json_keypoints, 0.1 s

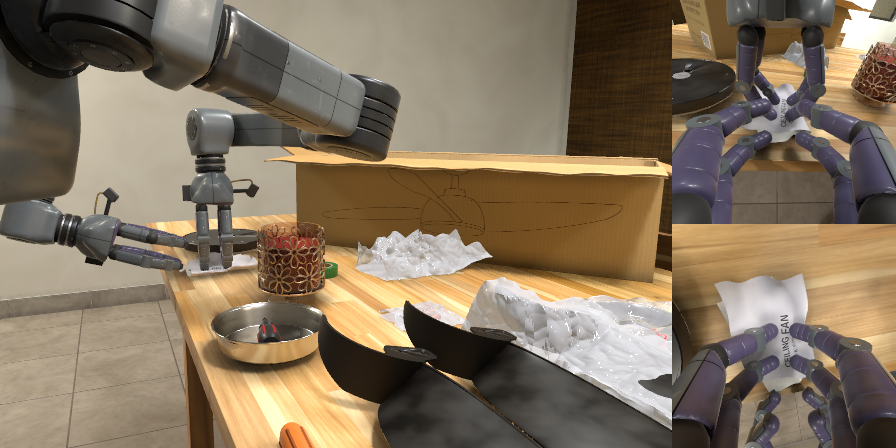R 525 -20 20, -10 -9 -99, -78 -61 13, 12, tips 22 -15 176, 22 16 176, -22 16 176, -22 -16 176. L 474 36 44, 62 -73 -28, -74 -67 11, 30, tips 22 25 176, 22 -24 176, -22 -24 176, -22 24 176. Camera -379 -660 296, 91 38 -18, 39 -92 0
{"right": {"points": [537.2, -9.7, 139.0, 537.8, -10.3, 17.9, 513.0, -29.7, 22.1], "thumb": [22.1, -15.2, 176.2], "index": [22.1, 15.7, 175.5], "middle": [-22.1, 15.6, 176.0], "ring": [-22.1, -15.6, 176.0]}, "left": {"points": [399.6, 124.4, 78.3, 455.3, 19.8, 47.1, 492.1, 52.9, 41.4], "thumb": [21.8, 24.7, 175.8], "index": [22.1, -24.3, 175.5], "middle": [-22.1, -24.3, 175.8], "ring": [-22.1, 24.3, 176.0]}}

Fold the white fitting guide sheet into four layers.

{"right": {"points": [537.1, -10.1, 137.7, 537.8, -10.4, 16.6, 512.2, -30.3, 20.9], "thumb": [21.3, -16.2, 176.2], "index": [22.1, 15.8, 175.5], "middle": [-22.1, 15.7, 175.9], "ring": [-22.1, -17.0, 176.9]}, "left": {"points": [399.7, 124.4, 73.3, 455.6, 20.0, 41.9, 492.0, 52.9, 36.3], "thumb": [21.8, 23.8, 175.0], "index": [22.1, -24.3, 175.6], "middle": [-22.1, -24.4, 175.9], "ring": [-22.1, 24.0, 176.1]}}
